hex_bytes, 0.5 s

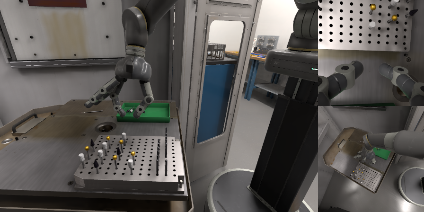R -97 241 492, -12 96 -27, -99 -11 5, 23, tips 0 -24 175, 30 125 157, 0 22 178, -30 125 156. Base. Camera 359, 0 41 91, 100 0 0

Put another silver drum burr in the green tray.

A9482F967874AC37F4D8D800800800800800800800800800800800800800800800
